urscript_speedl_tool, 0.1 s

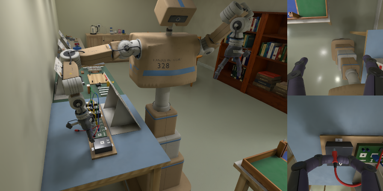R -233 617 762, 21 97 8, -33 0 94, 6, tips 0 -12 129, 0 11 130. L 433 288 886, 0 100 0, -93 0 -36, 126, tips 0 75 146, 0 -74 147. Base. Camera 705, 2 43 90, 100 -4 0

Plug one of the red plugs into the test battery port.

speedl(in_tool([-0.105, 0.041, 0.079, 0.02, -0.61, 0.31]), a=5) # right
rq_move(255) # right
set_thumb([0.000, 0.000, 0.000]) # right
set_index([0.000, 0.000, 0.000]) # right
speedl(in_tool([0.000, 0.000, 0.000, 0.00, 0.00, 0.00]), a=5) # left
rq_move(0) # left
set_thumb([0.000, 0.000, 0.000]) # left
set_index([0.000, 0.000, 0.000]) # left
set_base([0.000, 0.000, 0.00])
